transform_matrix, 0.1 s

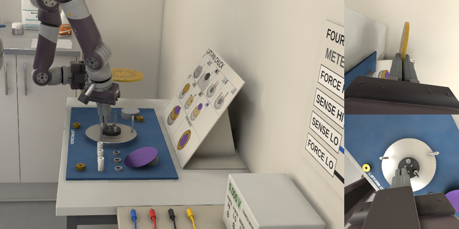R 459 -6 75, 14 30 -94, 91 -42 -1, 3. L 467 310 118, 99 15 -1, 1 0 100, 8. Base. Camera 384 -1461 642, 18 92 -35, 98 -16 8
right matrix: 0.402 0.905 0.135 0.459 0.854 -0.424 0.301 -0.006 0.330 -0.005 -0.944 0.075; gripper: 0.003
left matrix: -0.149 0.007 0.989 0.467 0.989 0.000 0.149 0.310 0.001 1.000 -0.007 0.118; gripper: 0.008
base: 0.000 0.000 0.000

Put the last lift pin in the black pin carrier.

right matrix: 0.401 0.906 0.137 0.459 0.854 -0.424 0.301 -0.005 0.331 -0.003 -0.944 0.070; gripper: 0.000
left matrix: -0.149 -0.003 0.989 0.467 0.989 -0.002 0.149 0.310 0.001 1.000 0.003 0.119; gripper: 0.000
